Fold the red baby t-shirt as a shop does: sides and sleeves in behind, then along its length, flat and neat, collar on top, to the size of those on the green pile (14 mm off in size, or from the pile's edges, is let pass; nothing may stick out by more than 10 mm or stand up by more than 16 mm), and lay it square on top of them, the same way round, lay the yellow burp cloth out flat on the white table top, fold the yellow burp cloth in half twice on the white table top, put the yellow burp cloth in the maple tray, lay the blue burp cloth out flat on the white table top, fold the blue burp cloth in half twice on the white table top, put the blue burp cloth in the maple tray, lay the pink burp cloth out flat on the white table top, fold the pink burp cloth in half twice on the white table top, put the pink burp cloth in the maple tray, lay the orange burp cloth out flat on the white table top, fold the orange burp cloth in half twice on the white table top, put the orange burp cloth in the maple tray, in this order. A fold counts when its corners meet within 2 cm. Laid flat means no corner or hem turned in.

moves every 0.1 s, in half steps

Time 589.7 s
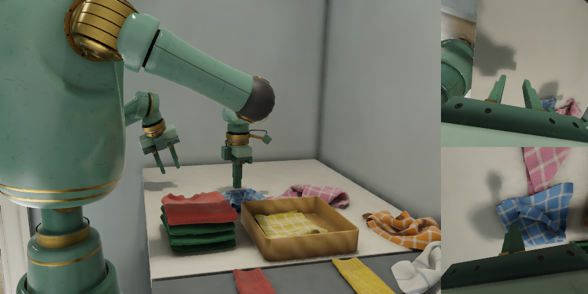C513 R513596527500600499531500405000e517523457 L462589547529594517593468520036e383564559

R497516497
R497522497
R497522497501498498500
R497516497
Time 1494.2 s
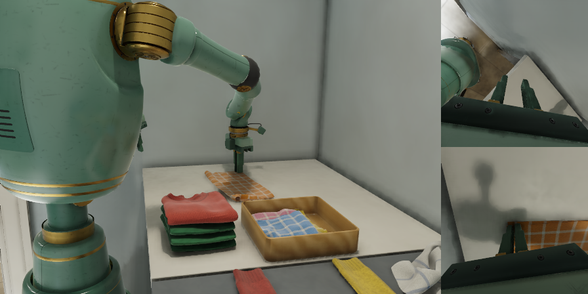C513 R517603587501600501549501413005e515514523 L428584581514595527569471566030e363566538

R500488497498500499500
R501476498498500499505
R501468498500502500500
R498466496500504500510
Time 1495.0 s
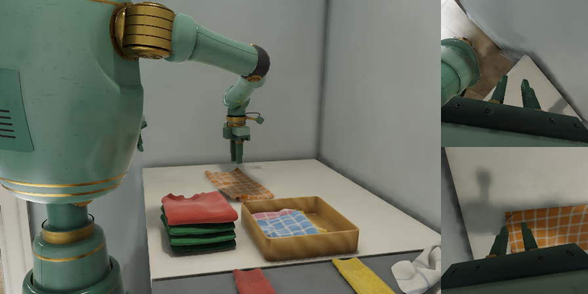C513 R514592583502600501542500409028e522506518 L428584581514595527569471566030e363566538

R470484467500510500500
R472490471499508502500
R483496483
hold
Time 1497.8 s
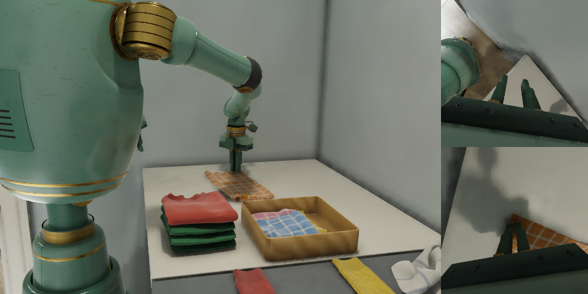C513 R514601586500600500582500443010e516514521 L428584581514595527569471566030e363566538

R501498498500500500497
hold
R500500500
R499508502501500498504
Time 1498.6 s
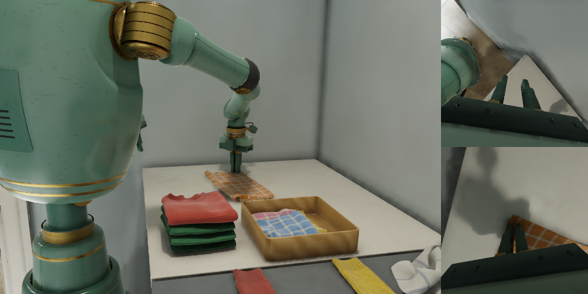C513 R514603586500600501582500443007e515515522 L428584580514595527569471566030e363566538

R498512499
hold
R498510499
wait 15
R500510500
hold
R500510500
R502510501
hold
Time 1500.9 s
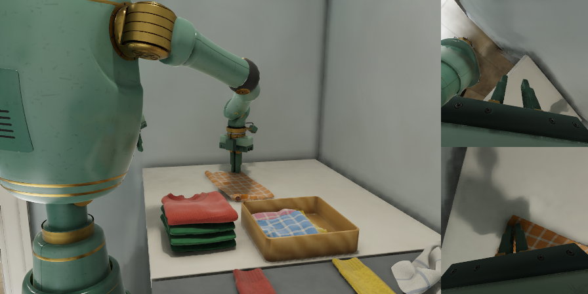C513 R514603587500600500582500443007e515515522 L428584580514595527569471566030e363566538

R502510501
hold
hold
hold
hold
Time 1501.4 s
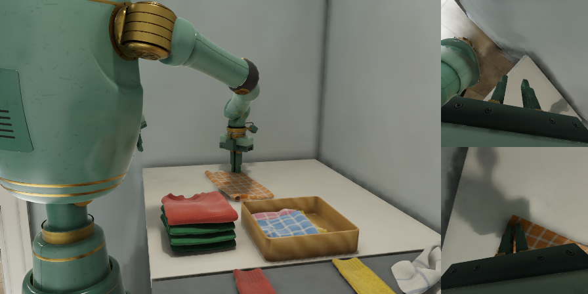C513 R514603587500600500582500443007e515515522 L428584580514595527569471566030e363566538

R500490500
R500470500499500502504
R500466500499508502500
R497474497500518500510
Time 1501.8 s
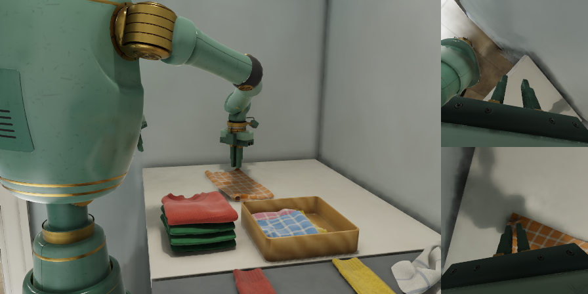C513 R514598587500600500581500441011e517513521 L428584581514595527569471566030e363566538

R495480493501524498500
R495482493501528498506
R492484491500530500500
R489486485500530500505
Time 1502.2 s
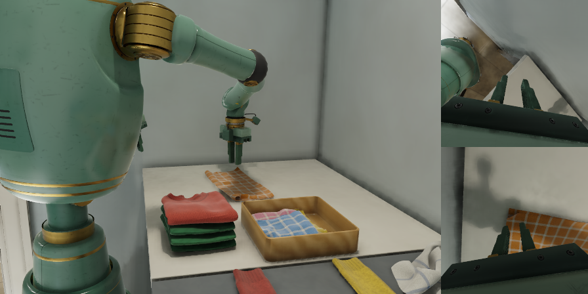C513 R513594585501600501565500424028e520509519 L428584581514595527569471566030e363566538

R486488483500530500500
R484490481500530500500
R483494483498526499500e508484496
R483496483498524499509e507484495
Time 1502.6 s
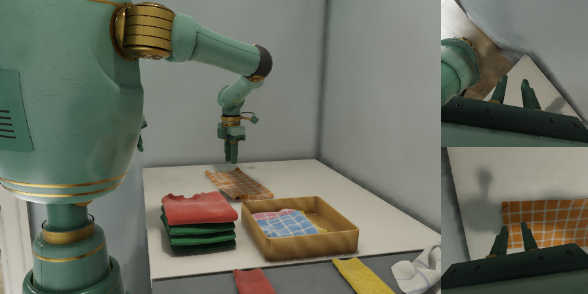C513 R509592582502600501547500412037e522506517 L428584581514595527569471566030e363566538

R486498483500522500500e508490494
R489500485500518500500
R492500491
hold
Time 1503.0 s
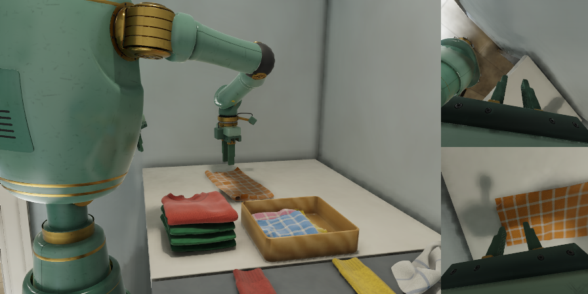C513 R507592579502600501537500407037e524505516 L428584581514595527569471566030e363566538

R500498500500500500500
hold
R500498497
R504494480
R508490462502500501500
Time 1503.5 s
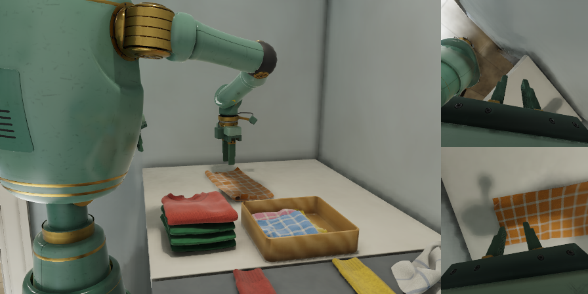C513 R508591576502600501537500407037e525504515 L428585581514595527569471566030e363566538

R514490449
R518490442502502501500
R522490437
R524490431502500501500
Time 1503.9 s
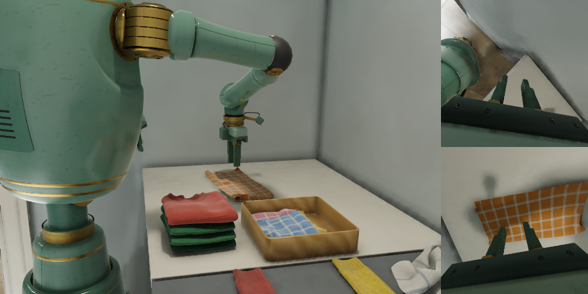C513 R512589563501600503536502407037e533501503 L428584581514595527569471566030e363566538

R525494427502500501500
R525498424502502501500
R523502423502502501500
R523506423502500501500
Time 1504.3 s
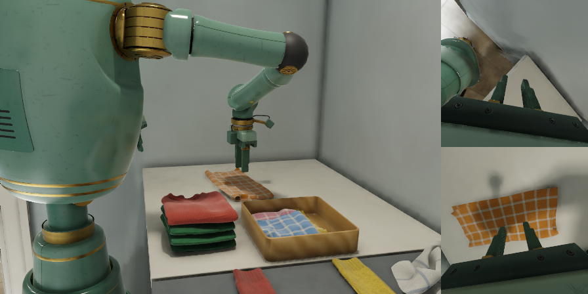C513 R518589546500600505536504407037e539499486 L428584581514595527569471566030e363566538

R524510426502500501500
R523514430
R519516435502500501500
R518516442502500501503
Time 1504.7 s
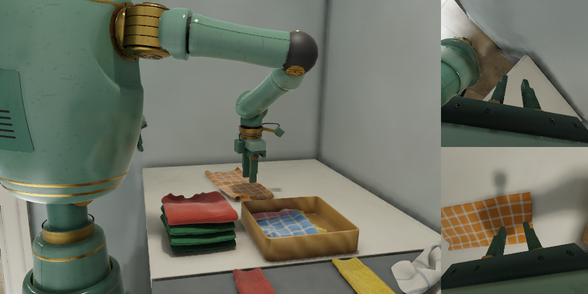C513 R523592531500600506535506407037e540499470 L428584581514595527569471566030e363566538

R514514449
R511512459500502500500
R507508477
R501502493500500500500
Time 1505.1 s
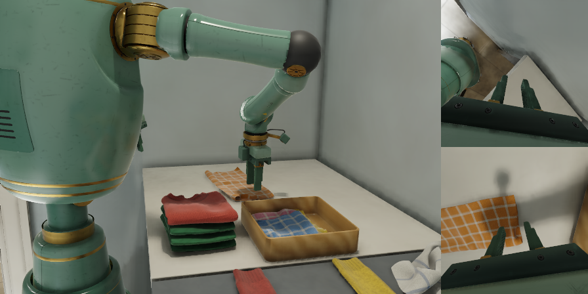C513 R525594524499600507535506406040e540499462 L428584580514595527569471566030e363566538

hold
hold
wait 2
R500506500
R500516500
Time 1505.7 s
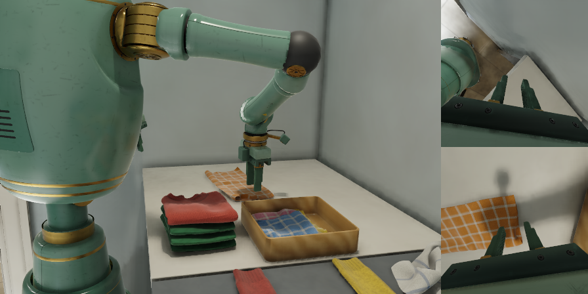C513 R524595524499600506535506407040e540500462 L428584581514595527569471566030e363566538

R500524500500502500500
R502528501
R502530501500502500500
R502526501
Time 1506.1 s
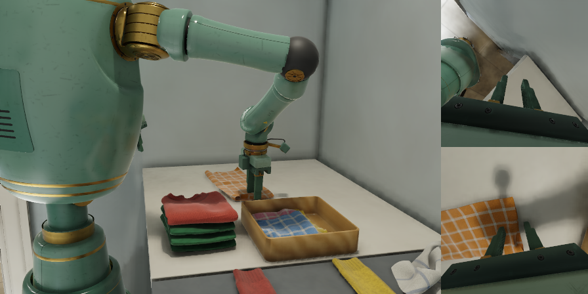C513 R525602524499600506533506406040e540502465 L428584581514595527569471566030e363566538

R500520500501502498500
R500510500
R500508500
R500506500
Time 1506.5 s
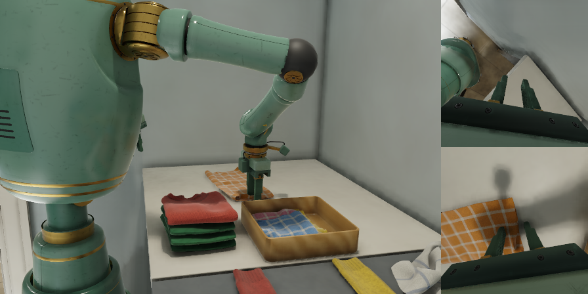C513 R525603524500600506533506406040e540503466 L428584580514595527569471566030e363566538

R500504500
R500502500
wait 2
R499502502502500501496
hold
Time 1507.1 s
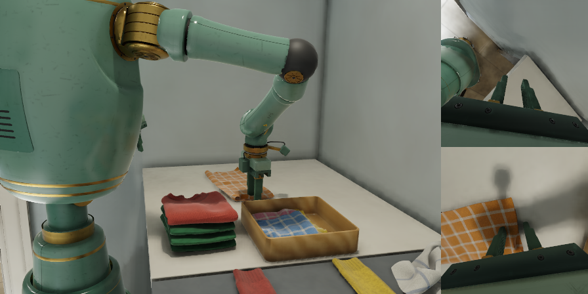C513 R525603524500600506533506406036e540503466 L428584580514595527569471566030e363566538

R496502507503500500496
R496502507
R498502509502500501496
R498502509
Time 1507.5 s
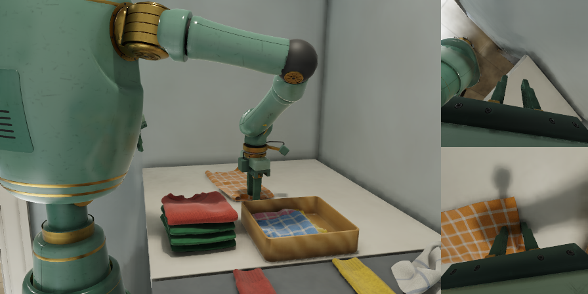C513 R525603525500600506533506406030e540504467 L428584580514595527569471566030e363566538

R498502506500500500496
R496502507
R498500506503500500496
R498502506
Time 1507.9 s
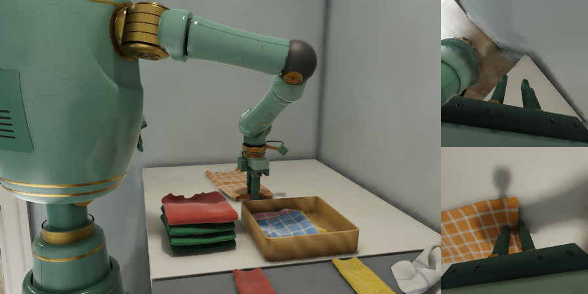C513 R524603527500600507533506406022e540504468 L428584581514595527569471566030e363566538

R499502504500500500496
R498502506
R498502506500500500496
R499502504
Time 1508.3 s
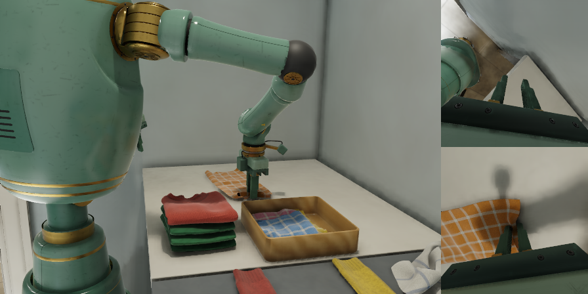C513 R524603528500600507533506406014e540504469 L428584581514595527569471566030e363566538

R499502502500500500496
R497502503
R499504502500500500497
hold
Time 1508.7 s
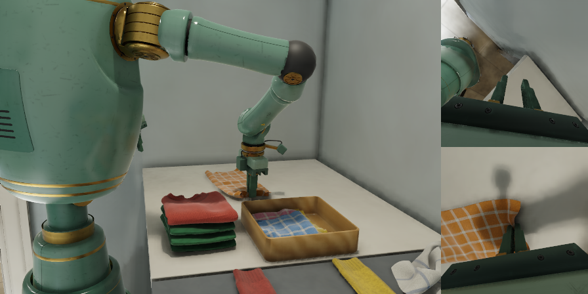C513 R523603528500600507533507406004e540504469 L428584581514595527569471566030e363566538

R500502500500500500497
hold
hold
R500504497498500499506
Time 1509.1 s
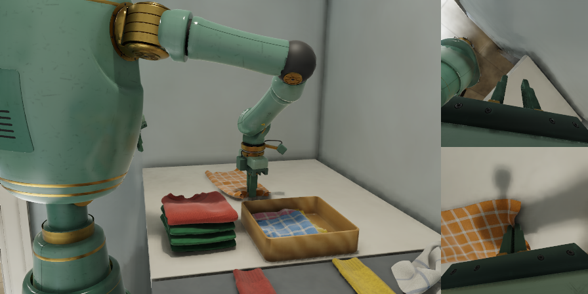C513 R524603529500600507533507406003e540504469 L428584581514595527569471566030e363566538

hold
hold
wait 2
R499490502497500500500
R499474504494500498500
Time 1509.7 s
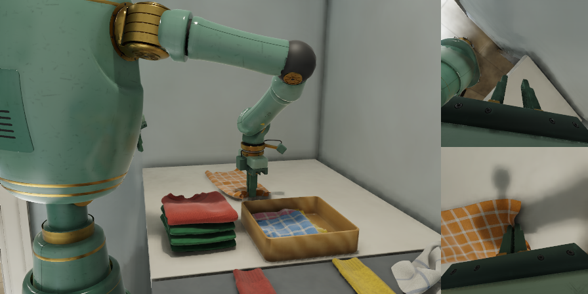C513 R523602529500600506533506406003e540504470 L428584581514595527569471566030e363566538

R498464509493500496500
R494462510491500498500
R493460515490500497500
R494460519490500497500
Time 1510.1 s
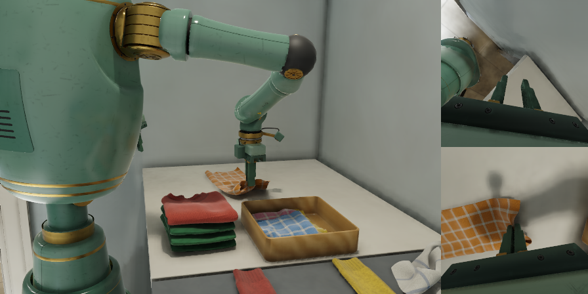C513 R522594531502600500533499406003e540501473 L428584581514595527569471566030e363566538

R493462523490500497500
R491466526487500497500
R489468532487502497500
R488470542490502497500
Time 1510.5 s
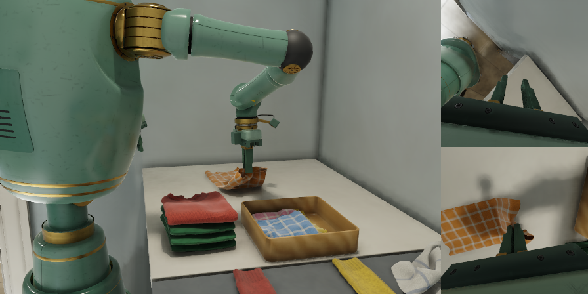C513 R521586537505600491532490406003e540498482 L428584581514595527569471566030e363566538

R486472548490500497500
R482472553490500497500
R480476554488500495500
R480482554491500495500
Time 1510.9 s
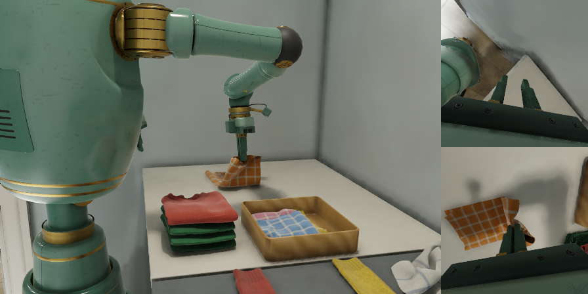C513 R517580549507598483532482407003e536496497 L428584581514595527569471566030e363566538

R480494551494500498500
R481504550
R481514550e470508554
R481520550501500498500
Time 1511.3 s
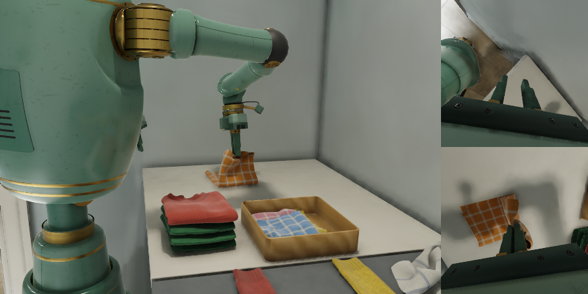C513 R513581560508598480531478408003e530497509 L428584581514595527569471566030e363566538

R484524547
R485526542
R488526539
R489528535
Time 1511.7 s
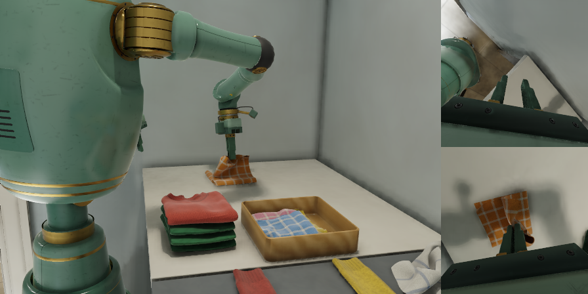C513 R510587570509598480531478408003e523502519 L428584581514595527569471566030e363566538

R490528531503500500500
R491526526
R493524520504500501500
R496522515
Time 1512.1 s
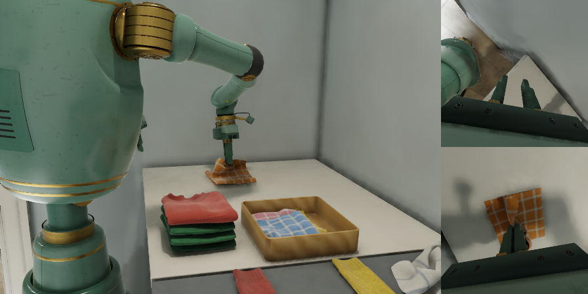C513 R508593576508598481531480407003e517507523 L428584581514595527569471566030e363566538

R498514509
hold
hold
hold
hold
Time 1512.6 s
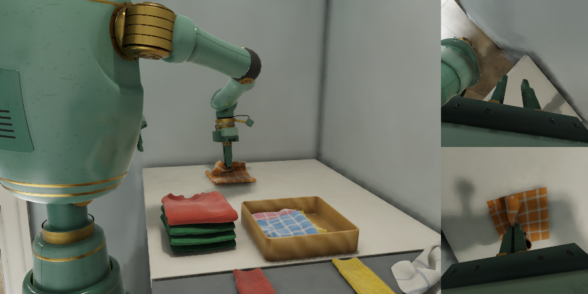C513 R508595577508598482531480407003e516508524 L428584581514595527569471566030e363566538

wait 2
R497506503
R496514507503500500500
R495518509504500501500
R495518506504500501500
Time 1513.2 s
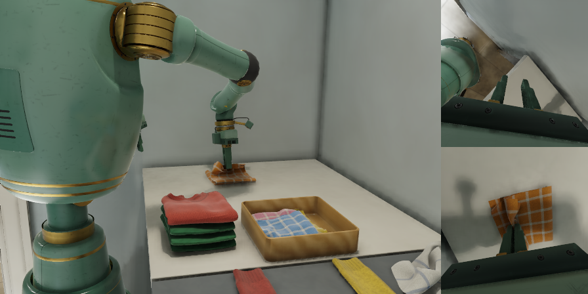C513 R507597579507598483531482407003e515510525 L428584581514595527569471566030e363566538

R497510503
hold
hold
hold
R500498500502500501515
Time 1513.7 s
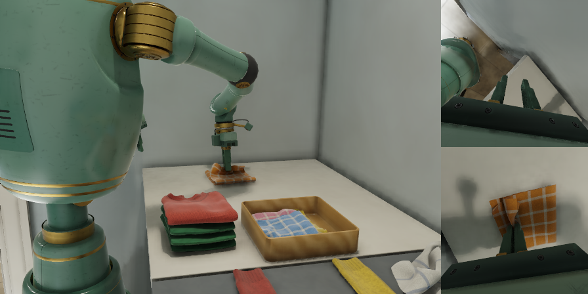C513 R507599579507599484531483407003e514511525 L428584581514595527569471566030e363566538

R498498499502500501506
R498500499503498500500
R500500500503498500497
R502500501502500501506
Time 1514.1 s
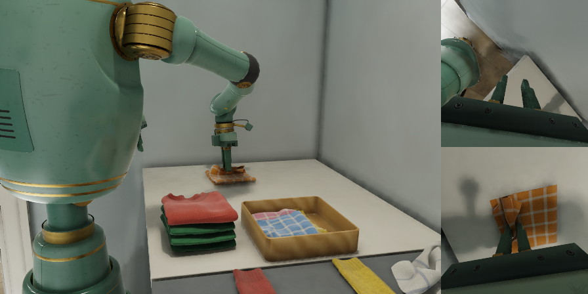C513 R507599579507599486532485407012e515511524 L428584581514595527569471566030e363566538

R499500502503500503500
R499498502504500501500
R500498500504500501512
R500500500
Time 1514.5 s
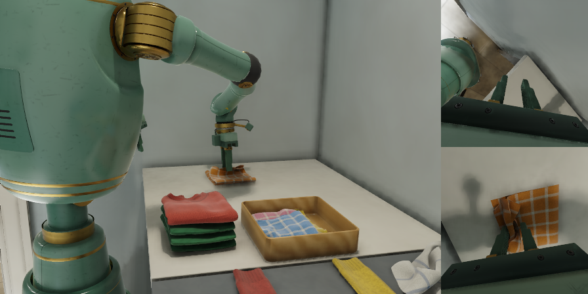C513 R507599580506599489532488406027e516511523 L428584581514595527569471566030e363566538

R499502502502500501500
R496500505504500501500
R496500507504500501500
R496500507504500501500
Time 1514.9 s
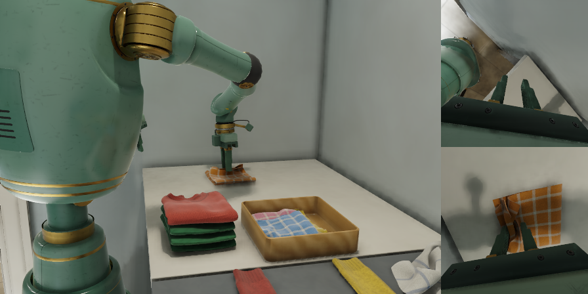C513 R506599581505599491532490406027e516511522 L428584581514595527569471566030e363566538

R494500510504500501500
R494500513504500501500
R494500513504500501500
R497502513504500501500
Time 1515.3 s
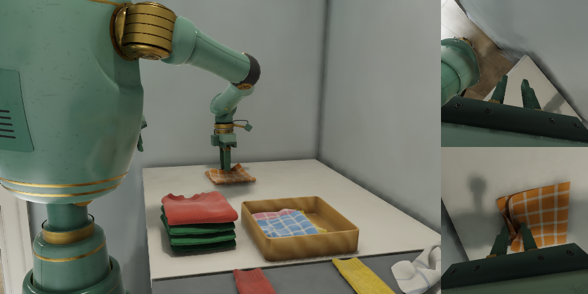C513 R505599583504600494532493406027e515512523 L428584581514595527569471566030e363566538

R497502513504500501500
R496500515506500502500
R496498515
R494498513504500501500
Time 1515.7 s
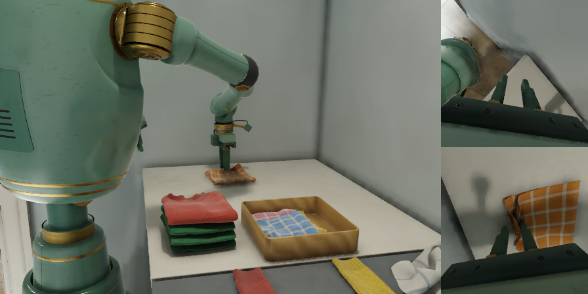C513 R504600587503600498532497405027e514513524 L428584581514595527569471566030e363566538

R494500513506500502496
R495500512
R498498509504500501500
R498490506504500501506
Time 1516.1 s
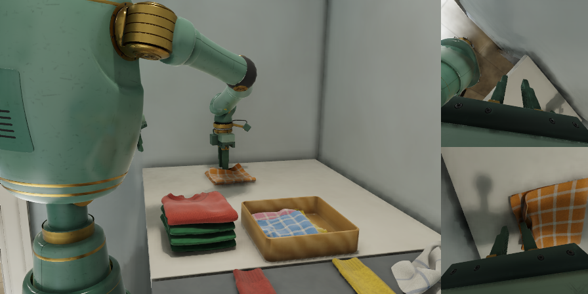C513 R503600589502600501533500405027e513513524 L428584581514595527569471566030e363566538

R497480503504500501500
R497476503
R497474503503502503500
R500476500502512501500e508480499
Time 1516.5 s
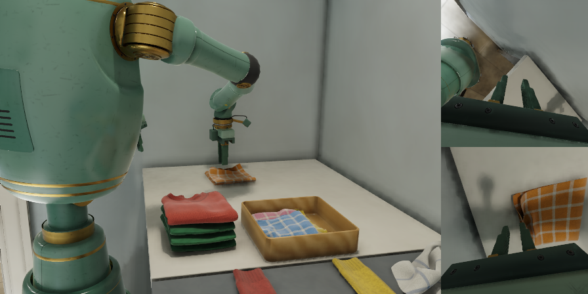C513 R503595590501600504532503405023e516511523 L428584581514595527569471566030e363566538

R501482496500524500500e507480501
R500482494499528502500
R502480491499530502500
R505478488499530502500
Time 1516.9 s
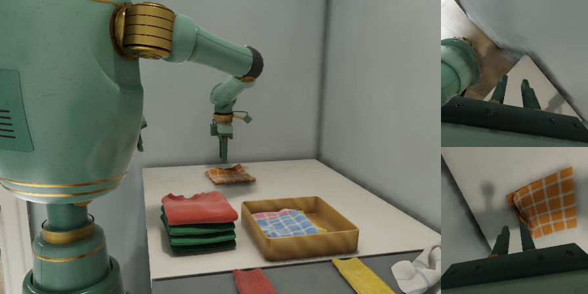C513 R503591589501600503512503401023e518507523 L428584581514595527569471566030e363566538

R506482484497530500500
R506484484497530500500
R504484485499530502500
R504486483499528502500
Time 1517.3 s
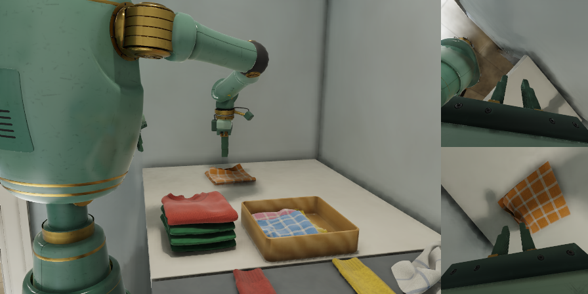C513 R505587586501600502492502400023e521503520 L428584581514595527569471566030e363566538

R504490483499528502500
R504492485499528502500
R503496487497530500500
R503498487497530500500
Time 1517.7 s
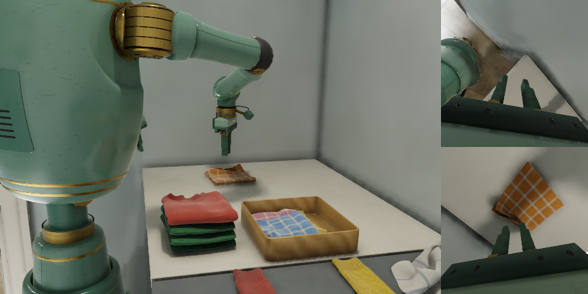C513 R506585583501600501467501406023e523501518 L428584581514595527569471566030e363566538

R503498487499532502500e507488495
R503498487500532500500e507486495
R503498487500530500500
R505500488500530500500
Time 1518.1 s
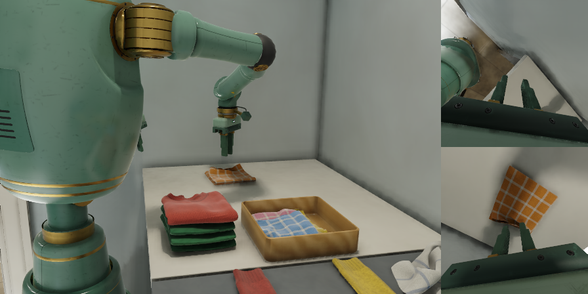C513 R506585580500600500445500416023e525499517 L428584581514595527569471566030e363566538

R505500488500530500500
R505500488500528500500
R503498487500528500500
R502500488500528500500
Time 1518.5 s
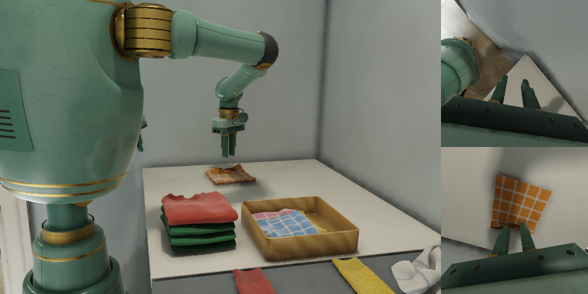C513 R507585577501600500428501431023e526498515 L428584581514595527569471566030e363566538

R503502490500526500500
R503502490500524500500
R503502490500524500500
R502502488500522500500
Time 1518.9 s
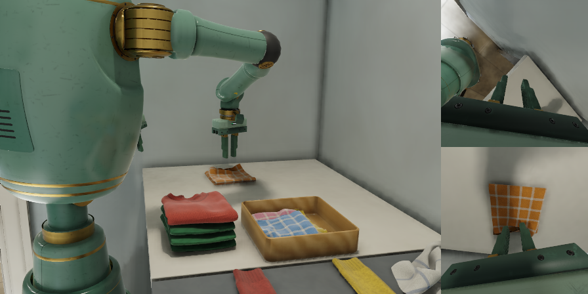C513 R508586575501600500417501445023e527498513 L428584581514595527569471566030e363566538

R502500488500520500500
R503500490500520500500
R504502493500520500500
R504502493500518500500
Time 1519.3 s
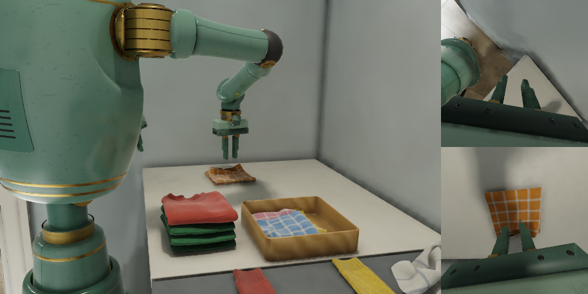C513 R509586573501600500408501461023e528497512 L428584581514595527569471566030e363566538

R501500493500514500500
R500500494500508500500
hold
R500498500
hold
